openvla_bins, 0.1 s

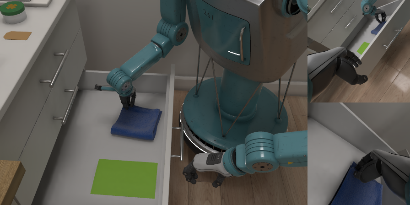R -108 17 1267, -4 80 60, 32 -56 76, 1, tips 16 42 121, 21 57 123, 5 60 124. L 138 209 825, 1 71 71, 94 24 -25, 41, tips 15 -19 124, 21 -74 125, 4 -75 125. Camera 1227, -1 -71 -71

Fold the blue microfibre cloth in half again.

128 127 127 125 127 129 0 128 129 127 129 127 128 128 128 128 128 128 128 128 128 128 109 128 128 128 128 128 128 128 128 128
